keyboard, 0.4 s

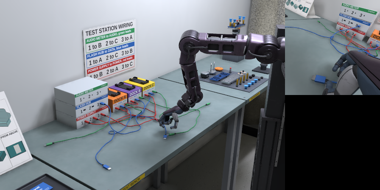R 119 758 1493, -16 89 -42, -93 0 36, 15, tips 14 20 91, 14 58 92, 5 37 62, -9 34 55, -18 33 50. Base. Camera 1642, 0 37 93, 100 -1 0

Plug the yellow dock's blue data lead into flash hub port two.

> a1 f4 s1
